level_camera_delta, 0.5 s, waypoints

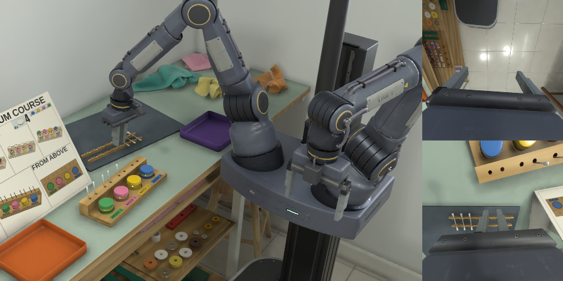R -242 889 1442, -10 100 1, -60 -5 -80, 17. L 259 713 933, 0 100 0, 79 0 -61, 110. Base. Camera 977, 3 52 85, 100 -5 0

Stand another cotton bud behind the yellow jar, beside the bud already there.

R473507602461509447500 L500500500
